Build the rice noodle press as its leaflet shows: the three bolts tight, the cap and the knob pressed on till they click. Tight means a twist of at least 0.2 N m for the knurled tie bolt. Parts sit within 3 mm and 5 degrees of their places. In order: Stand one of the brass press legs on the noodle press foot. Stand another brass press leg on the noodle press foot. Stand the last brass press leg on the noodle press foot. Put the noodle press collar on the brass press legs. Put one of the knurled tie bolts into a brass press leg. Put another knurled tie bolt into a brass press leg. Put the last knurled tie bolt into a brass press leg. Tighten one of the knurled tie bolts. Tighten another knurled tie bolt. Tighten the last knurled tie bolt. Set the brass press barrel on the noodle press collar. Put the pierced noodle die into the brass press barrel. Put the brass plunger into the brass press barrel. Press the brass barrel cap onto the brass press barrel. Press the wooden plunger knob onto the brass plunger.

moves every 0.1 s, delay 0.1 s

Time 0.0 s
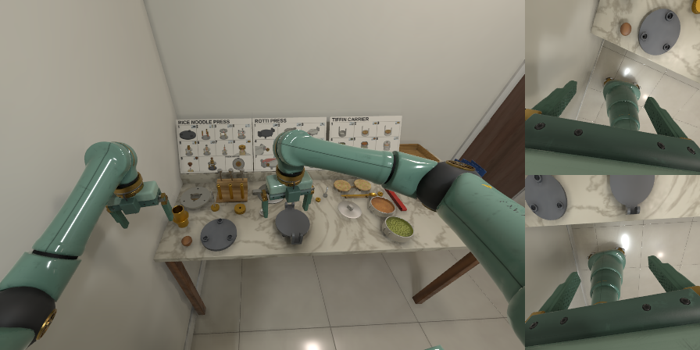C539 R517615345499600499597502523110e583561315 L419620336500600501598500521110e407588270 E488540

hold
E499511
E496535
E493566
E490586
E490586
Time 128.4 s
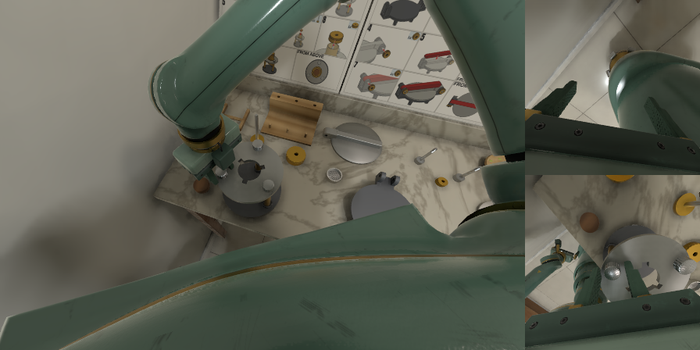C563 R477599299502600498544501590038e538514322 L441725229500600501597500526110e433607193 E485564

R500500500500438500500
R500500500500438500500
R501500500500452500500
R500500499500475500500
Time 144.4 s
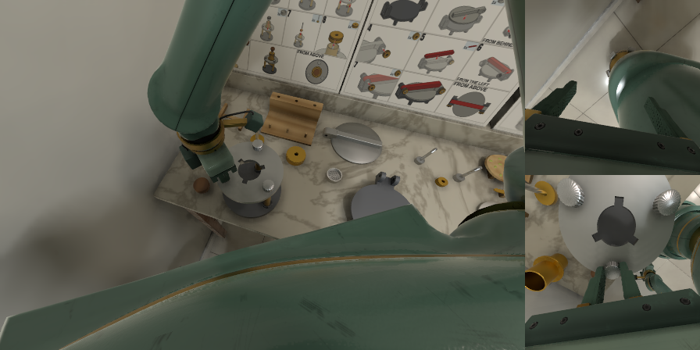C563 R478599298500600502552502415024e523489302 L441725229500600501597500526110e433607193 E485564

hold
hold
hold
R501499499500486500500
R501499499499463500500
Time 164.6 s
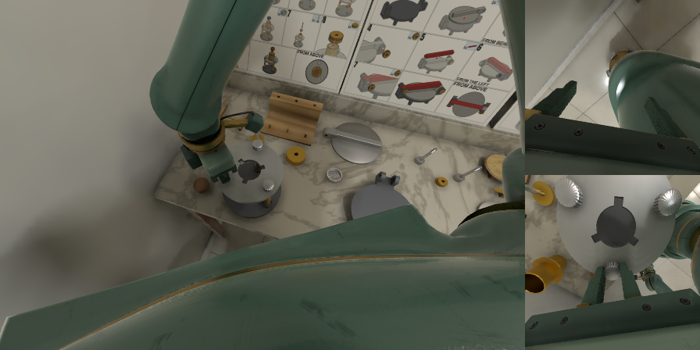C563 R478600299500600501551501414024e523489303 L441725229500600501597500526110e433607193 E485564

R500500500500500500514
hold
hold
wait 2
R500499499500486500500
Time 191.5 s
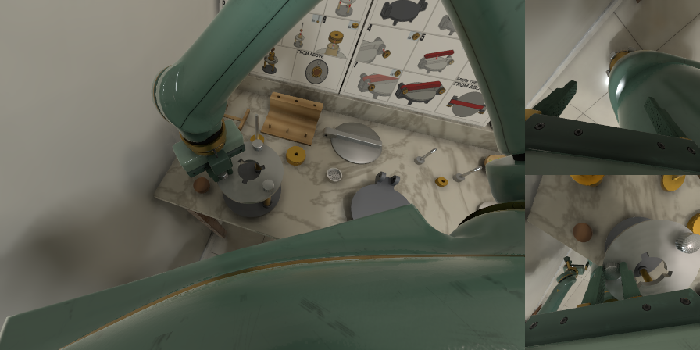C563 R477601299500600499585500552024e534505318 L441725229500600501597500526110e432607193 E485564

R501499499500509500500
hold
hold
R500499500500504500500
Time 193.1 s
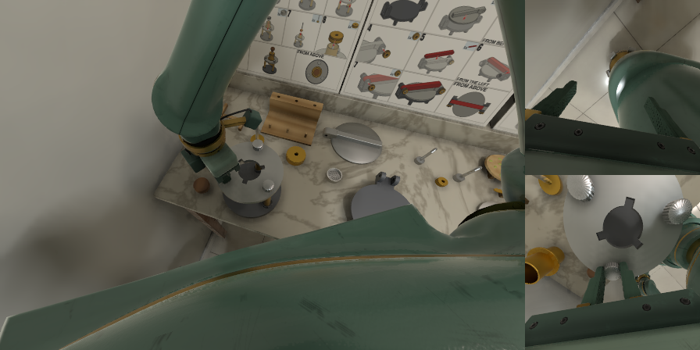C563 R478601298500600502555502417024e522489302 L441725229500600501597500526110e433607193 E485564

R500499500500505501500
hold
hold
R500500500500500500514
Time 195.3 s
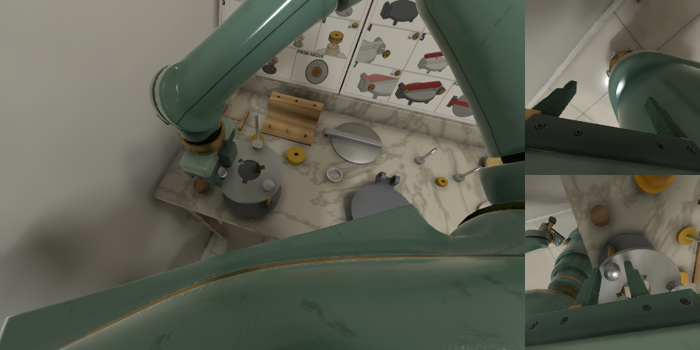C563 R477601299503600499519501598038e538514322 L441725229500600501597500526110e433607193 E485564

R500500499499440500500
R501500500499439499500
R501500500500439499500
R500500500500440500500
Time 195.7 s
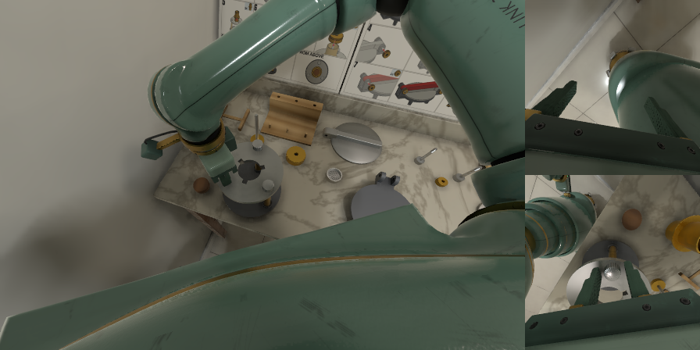C563 R477601299504600500437503578038e540523324 L441725229500600501597500526110e432607193 E485564

R500500499499440500500
R500500499499440499500
R500500500499440499500
R500499500499440499500
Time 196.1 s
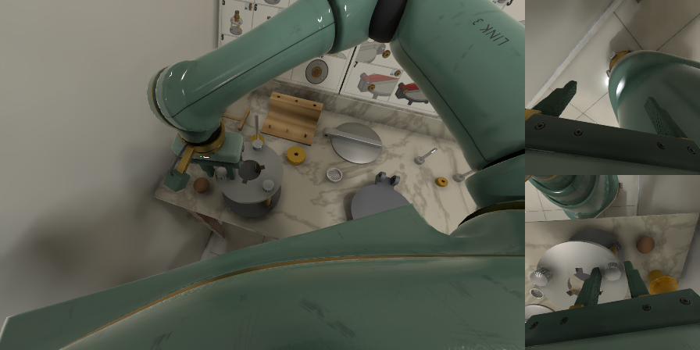C563 R477601298504600502400504501038e542531325 L441725229500600501597500526110e432607193 E485564

R500499500499440500500
R500500500499440500500
R500501500500453500500
R500500499500476500500
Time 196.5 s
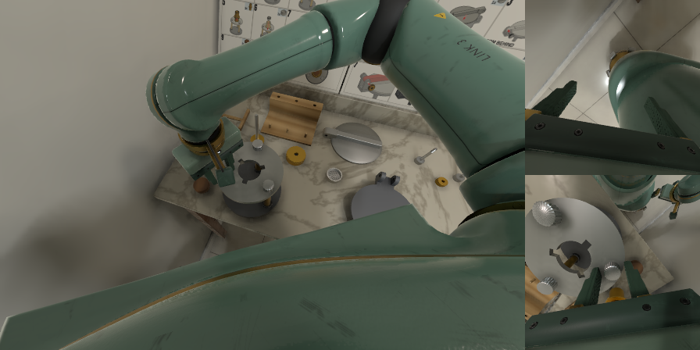C563 R477601298502600503435504424038e543539325 L441725229500600501597500526110e433607193 E485564

hold
hold
R500500500
hold
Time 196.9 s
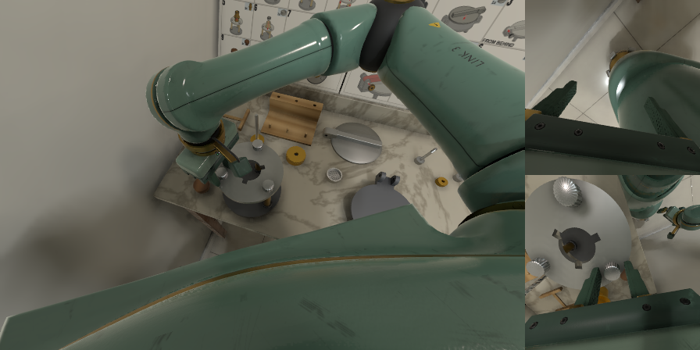C563 R477601298502600503452504412038e543541325 L441725229500600501597500526110e433607193 E485564

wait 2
R500500499500500500496
hold
R500500500500500500496
hold
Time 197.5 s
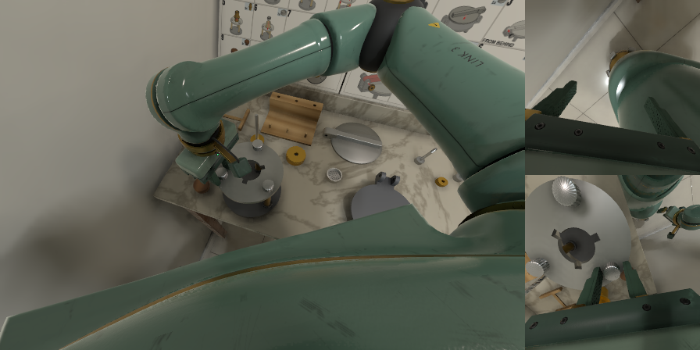C563 R477601298502600503452504412030e543541325 L441725229500600501597500526110e433607193 E485564

R500499500500500500496
hold
R500499500500500500496
hold
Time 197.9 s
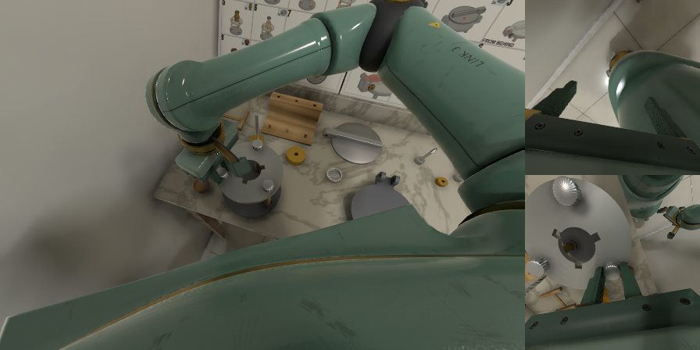C563 R477601298502600503452504412025e543541325 L441725229500600501597500526110e433607193 E485564

R500500499
hold
R500500499500500500496
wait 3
R500500499501509500500
R500500500501525500500
R501499500501537500500
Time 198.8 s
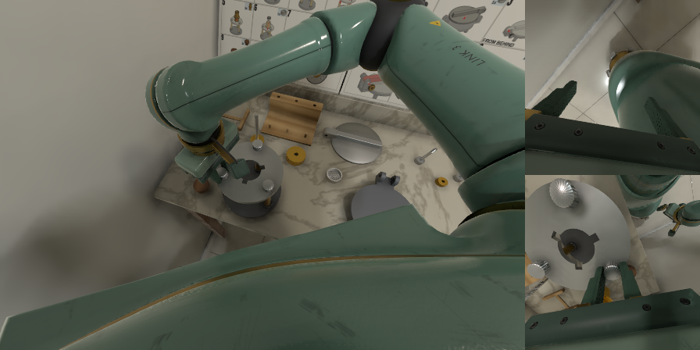C563 R477601298502600504445504417025e543540325 L441725229500600501597500526110e433607193 E485564

R501499500501535500500
R500499500501525500500
R500499500501518500500
R500499500501514500500
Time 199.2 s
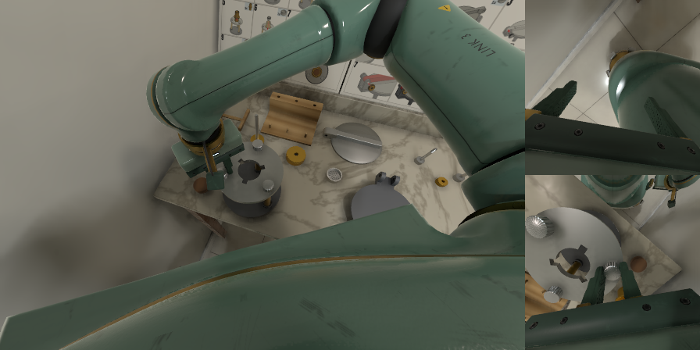C563 R477601298503600503415504448025e543536325 L441725229500600501597500526110e433607193 E485564

R500500500500498500500
hold
hold
hold
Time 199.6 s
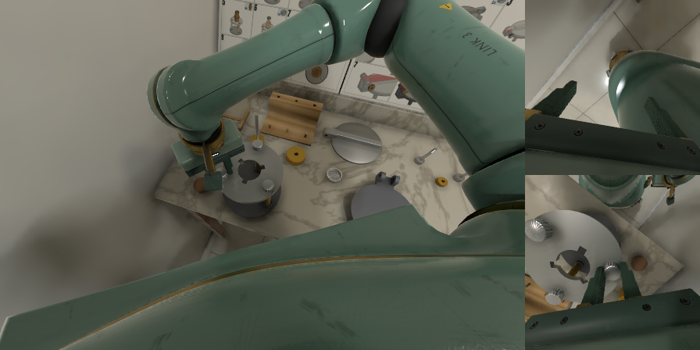C563 R477601298502600503414503449024e543535326 L441725229500600501597500526110e433607193 E485564

hold
R500500500500500500514
hold
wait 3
R500499499500489500500
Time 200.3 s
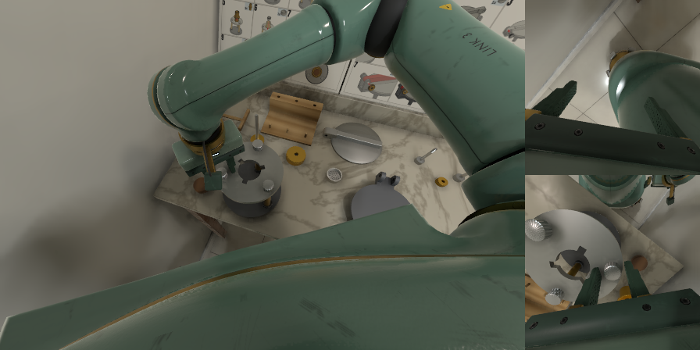C563 R477601298502600503414503449038e543536326 L441725229500600501597500526110e433607193 E485564

R500499499500471500500
R501500500499457499500
R501500500499463499500
R500500500500480500500
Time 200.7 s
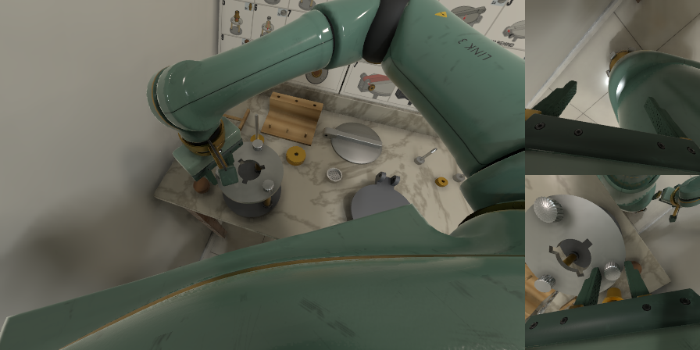C563 R477601298502600503437503423038e543538325 L441725229500600501597500526110e433607193 E485564

hold
R500500499
hold
hold
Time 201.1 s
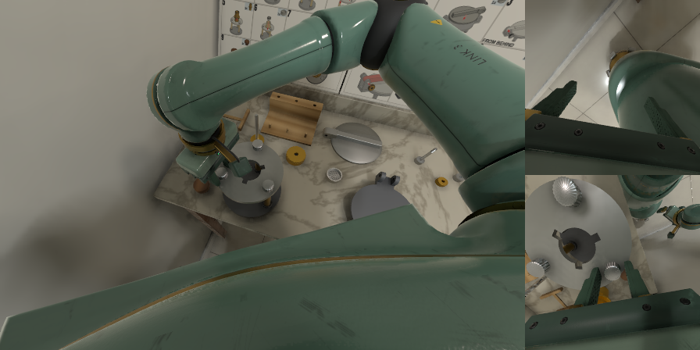C563 R478601298501600503451503413038e543540325 L441725229500600501597500526110e433607193 E485564

hold
R500499500500500500462
hold
hold
hold
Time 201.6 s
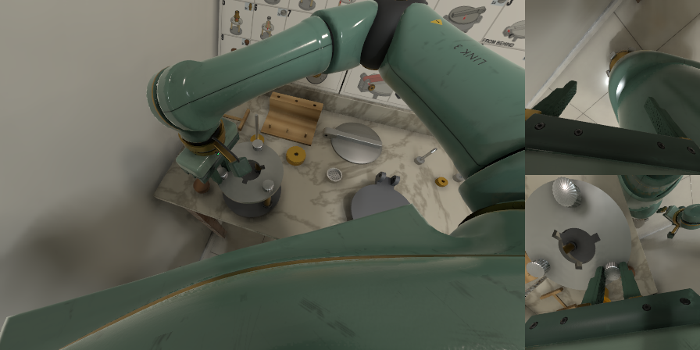C563 R478601298501600503451503413024e543540325 L441725229500600501597500526110e433607193 E485564

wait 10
R500500500500502500500
R500500500500507500500
R500500500500511500500
R500500500501511500500
R500500500500497500500
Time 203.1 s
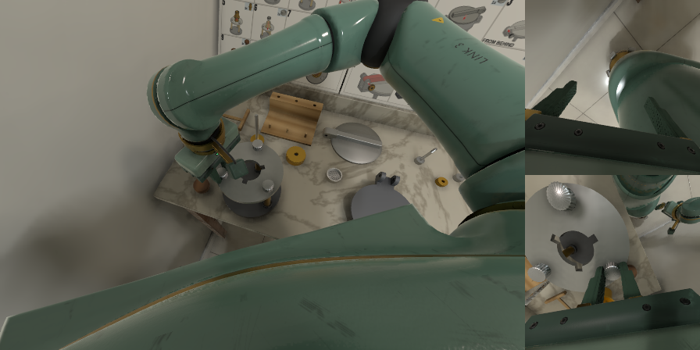C563 R477601298502600502442503419024e543539325 L441725229500600501597500526110e433607193 E485564

hold
hold
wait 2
R500500500500499500515
hold
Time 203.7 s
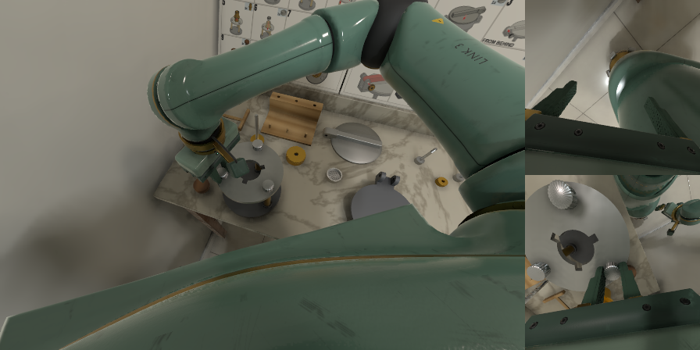C563 R477601298501600502447502415024e543540325 L441725229500600501597500526110e433607193 E485564

hold
hold
R500499499
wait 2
R501497500
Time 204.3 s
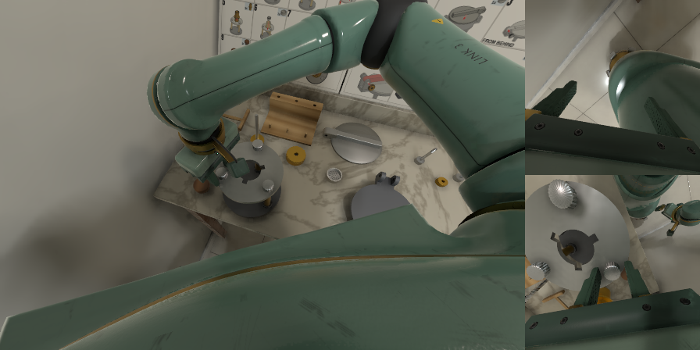C563 R477601298501600502447502415039e543540325 L441725229500600501597500526110e433607193 E485564

R501493500
R500487500
R501484500
R507483498
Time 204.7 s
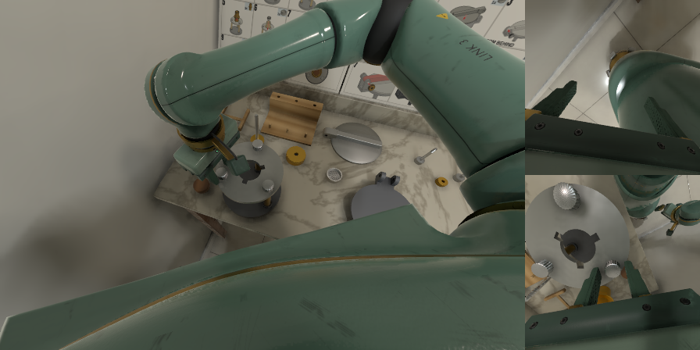C563 R477598298501600502447502415039e543538326 L441725229500600501597500526110e433607193 E485564

R514485495
R521490493
R525495491500500500500
R526499492
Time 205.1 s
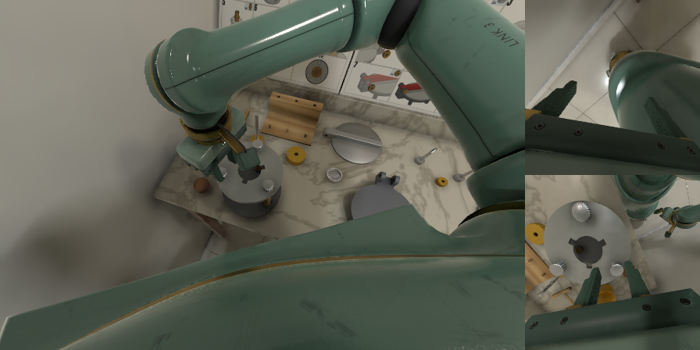C563 R483592297501600502447502415039e548533326 L441725229500600501597500526110e433607193 E485564

R526500493500500500500
R526501492
R526501491
R525502491
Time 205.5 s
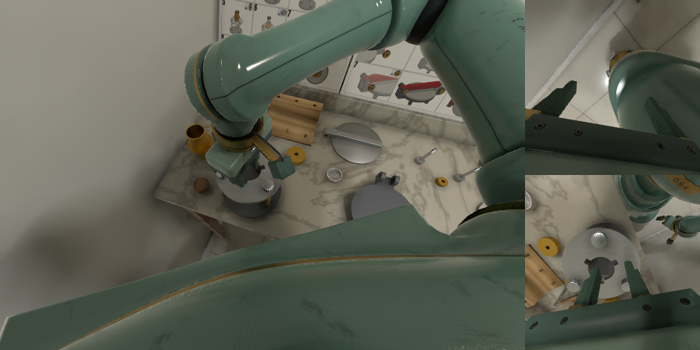C563 R493592293500600503447502415039e557532327 L441725229500600501597500526110e433607193 E485564

R523504492500500500500
R515510495
R507514498
R502513500
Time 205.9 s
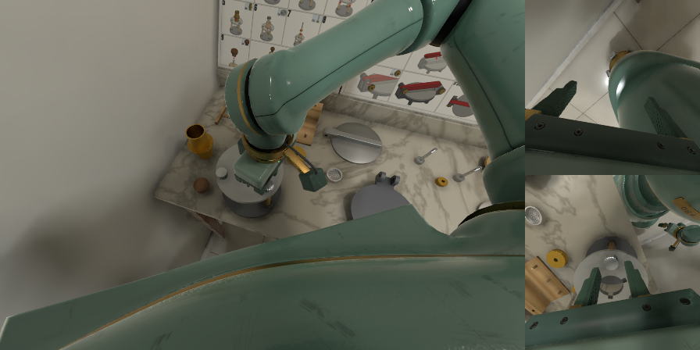C563 R502594290500600503447502415039e564533327 L441725229500600501597500526110e432607193 E485564

R500509500
R500505500
hold
hold
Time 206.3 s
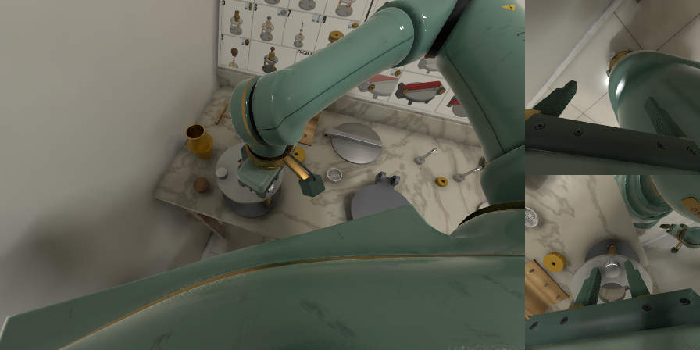C563 R503599290500600502447502415039e565537327 L441725229500600501597500526110e433607193 E485564

hold
R500499499500500500491
hold
hold
R501500500
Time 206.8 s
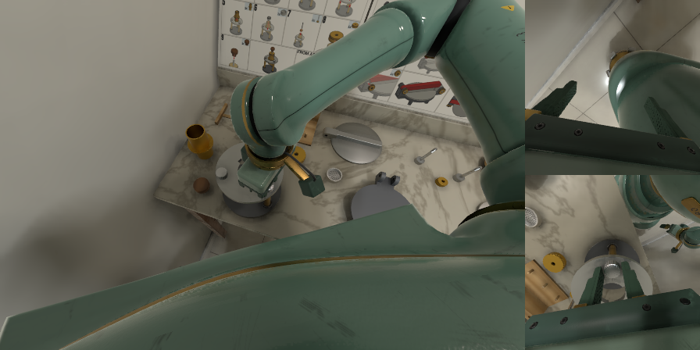C563 R503598290500600502447502415030e564536327 L441725229500600501597500526110e433607193 E485564

hold
hold
hold
R500500499500500500495
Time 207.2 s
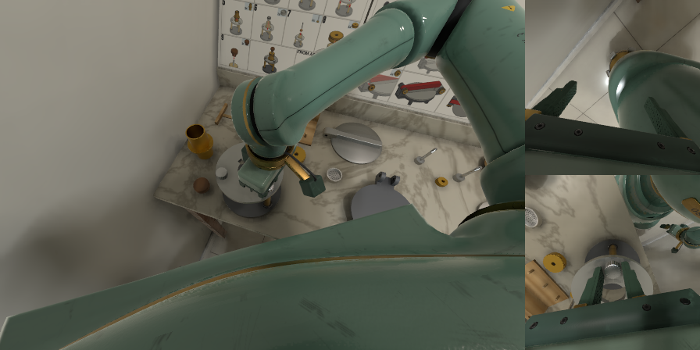C563 R503599290500600502447502415030e565537327 L441725229500600501597500526110e433607193 E485564

hold
R500499500500500500495
hold
R500499500500500500495
R500499500500500500504
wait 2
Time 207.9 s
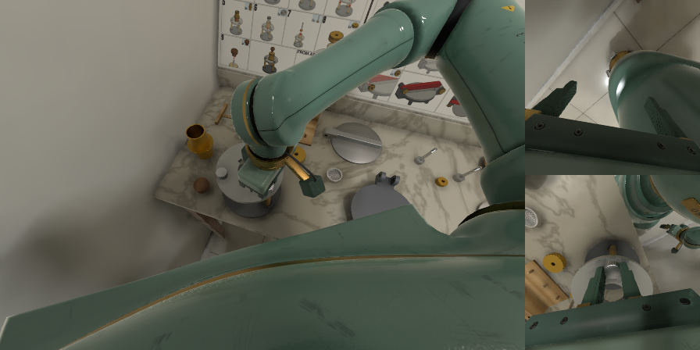C563 R503599290500600502447502415024e565537327 L441725229500600501597500526110e433607193 E485564

hold
R500499500500504500500
R500499500500510500500
R500499500500514500500
R500499500500516500500
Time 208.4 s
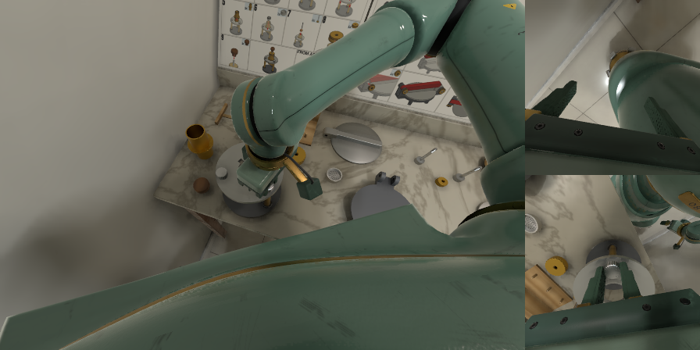C563 R503599290501600502440502420024e565536327 L441725229500600501597500526110e433607193 E485564

R500499500500516500500
R500499500500516500500
R500499500500516500500
R500499499500516500500
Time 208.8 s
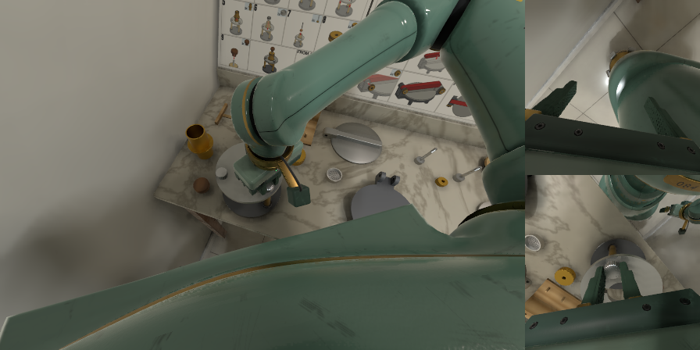C563 R503599290501600502423502436024e564534327 L441725229500600501597500526110e432607193 E485564

R500499499500516500500
R500499499500516500500
R500499499500516500500
R500499499500516500500
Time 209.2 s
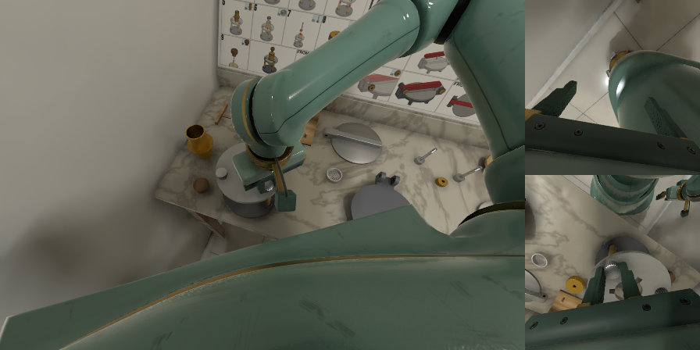C563 R503599290502600502410502456024e564532327 L441725229500600501597500526110e432607193 E485564

R500499499500516500500
R500499499500516500500
R500499500501516500500
R500499500501516500500
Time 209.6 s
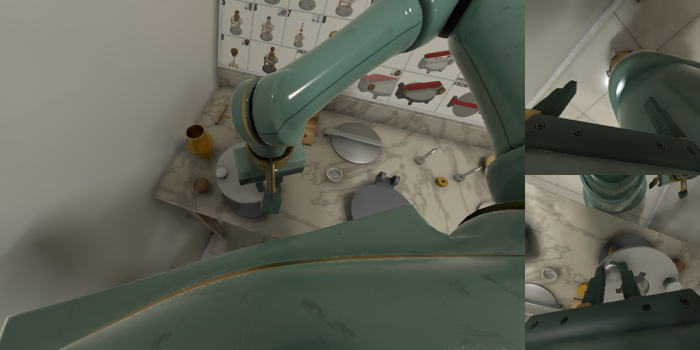C563 R503599290502600501402502478024e564529327 L441725229500600501597500526110e432607193 E485564

R500499500500515500500
R500499500500515500500
R500499500500512500500
R500499500500507500500
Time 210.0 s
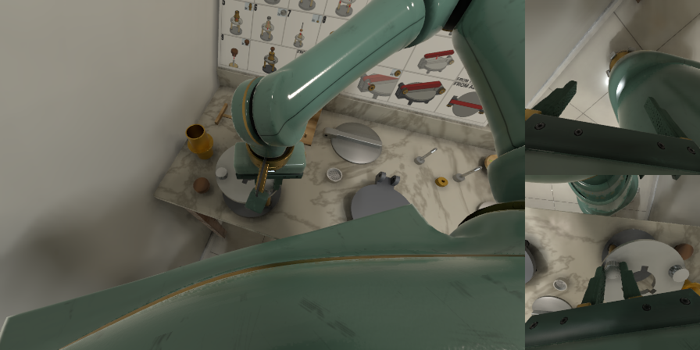C563 R503599290502600501400502500024e563527327 L441725229500600501597500526110e432607193 E485564

hold
hold
R500499500500502500500
R500499500500515500500
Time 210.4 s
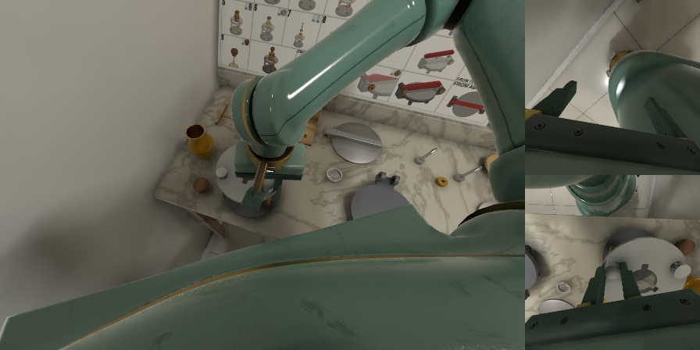C563 R503599290502600501400502505024e563527327 L441725229500600501597500526110e433607193 E485564

R500499500500530500500
R500499499501538500500
R500499499501540500500
R500499499500539500500
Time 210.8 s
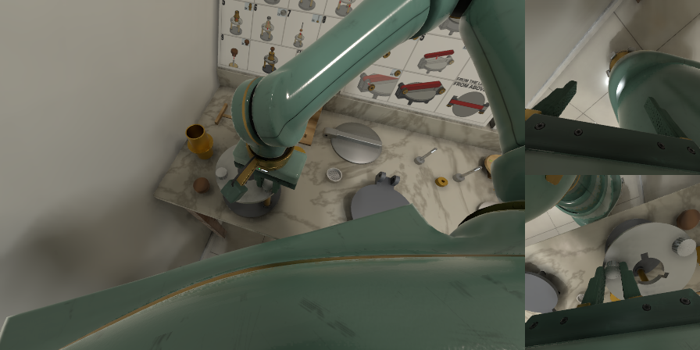C563 R503599291503600501411502545024e562523326 L441725229500600501597500526110e432607193 E485564

R500499499500539501500
R500499499500539501500
R500499499500539500500
R500499499500539500500
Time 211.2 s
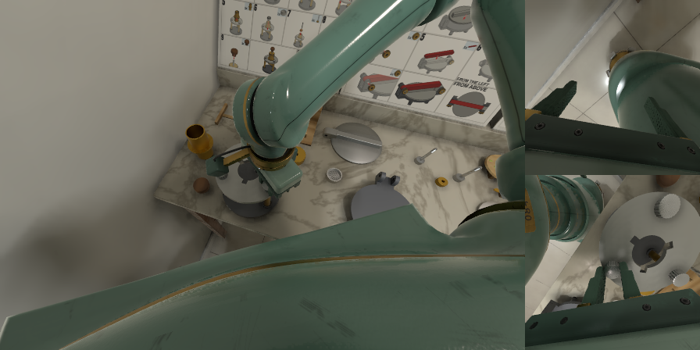C563 R503599291502600499449502586024e561518326 L441725229500600501597500526110e432607193 E485564

R500499499500539500500
R500499499500538500500
R500499500500539500500
R500499500500539500500
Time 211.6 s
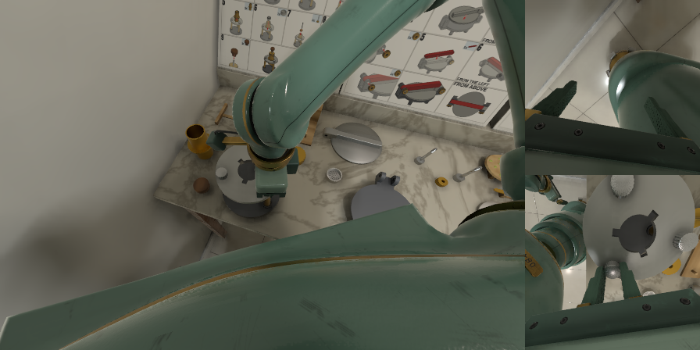C563 R503599291501600498503502600024e559513325 L441725229500600501597500526110e433607193 E485564

R500499500501531500500
R500499500501516500500
hold
R500499500500500500500
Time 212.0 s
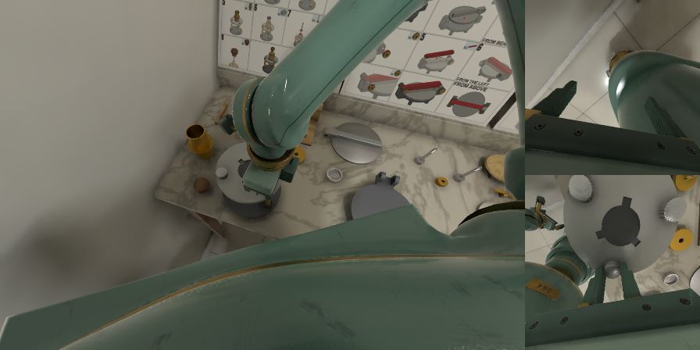C563 R503599291501600498538501593024e558509323 L441725229500600501597500526110e433607193 E485564

hold
hold
R500500500500500500515
R500500500500500500514
hold
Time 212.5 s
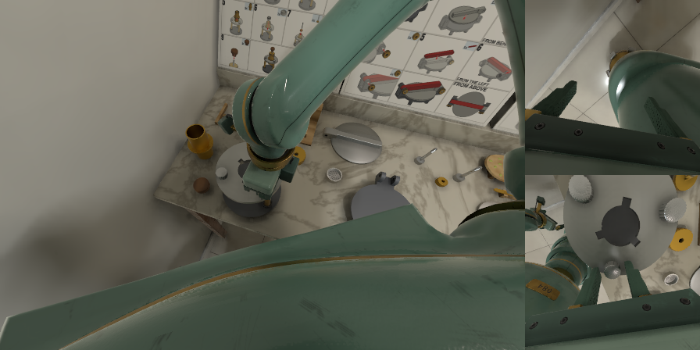C563 R503599291501600498538501593039e558510324 L441725229500600501597500526110e433607193 E485564

hold
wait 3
R500499499500487500500
R500499499500463500500
R500500500500445500500
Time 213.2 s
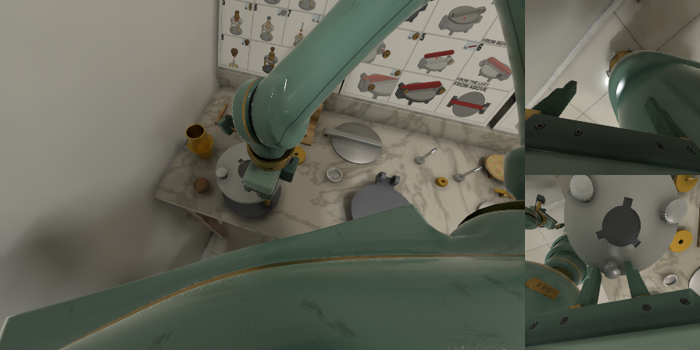C563 R503599291501600498531501595038e558510324 L441725229500600501597500526110e433607193 E485564

R500500500500439500500
R500500500500438500500
R500500500500438499500
R499500500500438500500
